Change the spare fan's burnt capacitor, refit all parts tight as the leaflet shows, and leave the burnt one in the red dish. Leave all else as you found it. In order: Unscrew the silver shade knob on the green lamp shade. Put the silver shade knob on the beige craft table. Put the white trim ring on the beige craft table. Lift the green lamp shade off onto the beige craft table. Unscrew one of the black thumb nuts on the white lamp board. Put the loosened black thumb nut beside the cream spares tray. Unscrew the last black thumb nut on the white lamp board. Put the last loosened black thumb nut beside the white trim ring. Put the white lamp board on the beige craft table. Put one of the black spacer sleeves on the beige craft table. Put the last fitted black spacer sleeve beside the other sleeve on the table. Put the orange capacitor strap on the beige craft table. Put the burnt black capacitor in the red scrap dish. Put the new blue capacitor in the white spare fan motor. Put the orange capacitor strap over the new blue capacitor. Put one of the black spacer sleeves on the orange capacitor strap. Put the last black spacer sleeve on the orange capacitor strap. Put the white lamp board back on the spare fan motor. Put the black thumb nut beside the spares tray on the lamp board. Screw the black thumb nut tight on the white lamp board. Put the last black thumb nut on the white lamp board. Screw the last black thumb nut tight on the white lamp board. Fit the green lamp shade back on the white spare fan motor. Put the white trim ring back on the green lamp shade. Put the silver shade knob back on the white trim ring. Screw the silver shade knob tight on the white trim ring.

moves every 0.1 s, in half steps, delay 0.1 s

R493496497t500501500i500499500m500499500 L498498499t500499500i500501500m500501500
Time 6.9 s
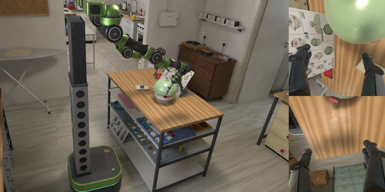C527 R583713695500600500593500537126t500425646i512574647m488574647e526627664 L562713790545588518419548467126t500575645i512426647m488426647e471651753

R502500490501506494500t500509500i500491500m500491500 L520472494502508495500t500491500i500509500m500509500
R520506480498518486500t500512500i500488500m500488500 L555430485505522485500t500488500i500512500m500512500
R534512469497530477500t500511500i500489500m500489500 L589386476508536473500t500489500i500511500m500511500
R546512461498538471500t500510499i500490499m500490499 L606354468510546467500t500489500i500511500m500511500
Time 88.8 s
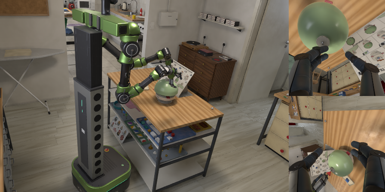C527 R584687687553578533442562446072t500455646i512544647m488544647e475702639 L577698767523597508523486596042t500530645i512471646m488471647e478671733

L528518545517430452500
L528518545518432453500
L528518545518434453500
L524516538517442460500
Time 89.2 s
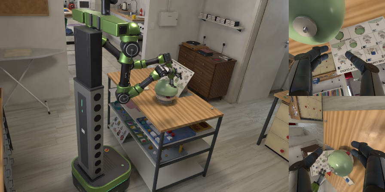C527 R584687686553578533442562446072t500455646i512544647m488544647e475702639 L582701775540587529480477595042t500530645i512471646m488471647e478671731

L518512530513454467500
L511508523510464476500
L507506518509472480500
L504504513507478484500
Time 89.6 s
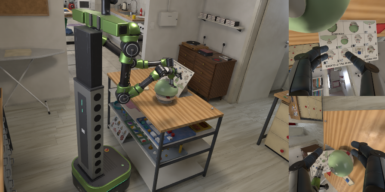C527 R584687686553578533442562446072t500455646i512544647m488544647e475702639 L586703781545576547451477584042t500530645i512471646m488471647e484664730

L504502510504484487500
L501500507
L500500506501494496500
L497500503500496497500
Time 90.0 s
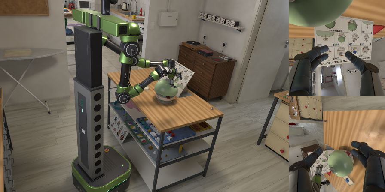C527 R584687686553578533442562446072t500455646i512544647m488544647e475702639 L588704783545571554441479578042t500530645i512471646m488471647e487660730

hold
hold
hold
B500500499
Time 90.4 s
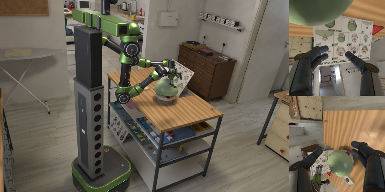C527 R584687686553578533442562446072t500455646i512544647m488544647e475702639 L588704783545571555439479577042t500530645i512471646m488471647e487659730

B500498492
B501494477
B502489461
B502485448
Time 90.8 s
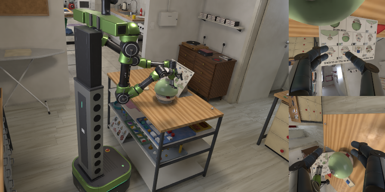C527 R585686679555578530440562449072t500455646i512544647m488544647e475702637 L593704776548571552443480579042t500530645i512471646m488471647e490659728

B501482438
B502481431
B502480428
B502481431
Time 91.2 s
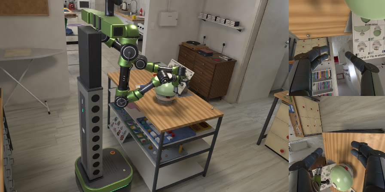C527 R591687644559578520431562461072t500455646i512544647m488544647e474702625 L617704737556571543458479589042t500530645i512471646m488471647e505659712

B501483437
B501486447
B501489461
B501494477
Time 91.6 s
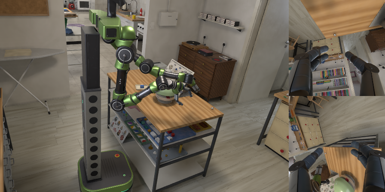C527 R589687612562578509426562474072t500455646i512544647m488544647e470702612 L631704699563571533474479594042t500530645i512471646m488471647e517659692

hold
hold
hold
hold
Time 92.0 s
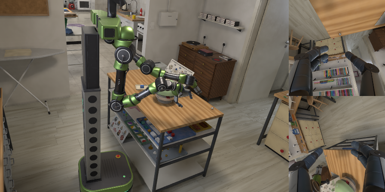C527 R588687608562578507425562476072t500455646i512544647m488544647e469702610 L632704694564571531477479595042t500530645i512471646m488471647e519659688

hold
hold
hold
L497498503
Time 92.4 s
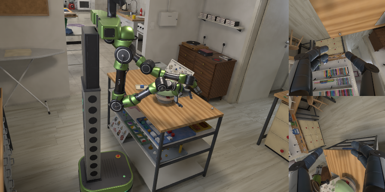C527 R588687607562578508425562476072t500455646i512544647m488544647e469702610 L632704694564571531477479595042t500530645i512471646m488471647e519659688

hold
hold
hold
hold
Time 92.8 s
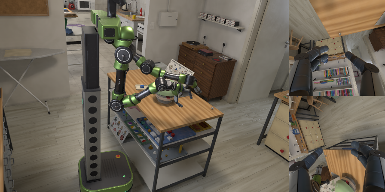C527 R588687608562578507425562476072t500455646i512544647m488544647e469702610 L632704694564571531477479595042t500530645i512471646m488471647e519659688

hold
L496498505 B500500499
L493498512 B500499498
L492498521500498500500 B500498496
L490498528500496500500 B500498493
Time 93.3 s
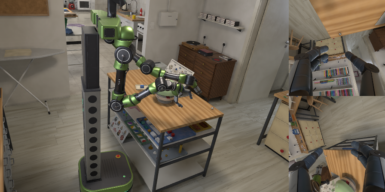C527 R588687607562578507425562476072t500455646i512544647m488544647e469702610 L632704694564571531477479595042t500530645i512471646m488471647e519659688

L489498536500494500500 B499497491
L486498544500494500500 B499497489
L485498554500494500500 B500496487
L484496560500494500500 B500495485
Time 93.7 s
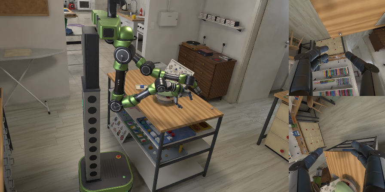C527 R587687602562578506424562478072t500455646i512544647m488544647e468702608 L632704693564571531477479595042t500530645i512471646m488471647e519662687

L483498570500492500500 B499494484
L480498576501490498500 B499494483
L477498583501490498500 B499494481
L476498591501488498500 B499494480
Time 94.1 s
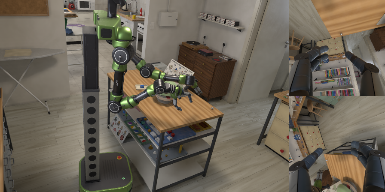C527 R585687593562578503423562481072t500455646i512544647m488544647e466702605 L633704692564571530478479595042t500530645i512471646m488471647e519667686

L476500595500488500500 B499493479
L475498599500488500500 B499493478
L474498601500488500500 B499493477
L473498605500486500500 B499493476
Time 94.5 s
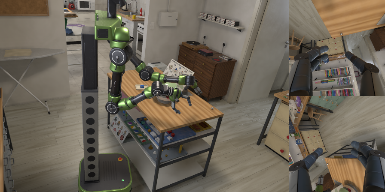C527 R581687582562578499422562486072t500455646i512544647m488544647e464702600 L633704692564571530478480595042t500530645i512471646m488471647e518672685

L474498609500486500500 B499492475
L472498609500486500500 B499492475
L472498609500486500500 B499492476
L472498609502486500500 B499492476
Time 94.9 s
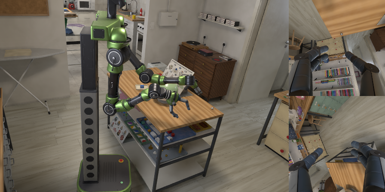C527 R576687569562578494422562492072t500455646i512544647m488544647e460702596 L633704691564571530478480595042t500530645i512471646m488471647e518677683

L474500610500486500500 B499492476
L474500608500486500500 B499492476
L474498606500486500500 B499493477
L475498600500488500500 B499493478
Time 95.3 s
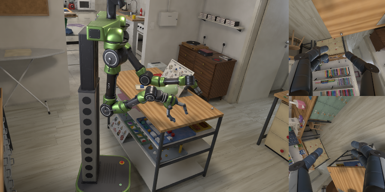C527 R570687556562578490421562497072t500455646i512544647m488544647e456702591 L633704691564571530478480595042t500530645i512471646m488471647e518681681

L475498597502488500500 B499493479
L476500591500488498500 B499493480
L478498585500488498500 B499494481
L479498580500490500500 B500495483
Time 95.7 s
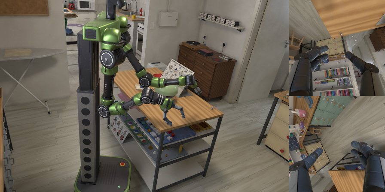C527 R564687545561578486421562502072t500455646i512544647m488544647e453702587 L632704692564571530478480595042t500530645i512471646m488471647e518684680

L482498574500492500500 B500495484
L485498568500492500500 B500495486
L486500560500492500500 B499496488
L486498549 B499497490
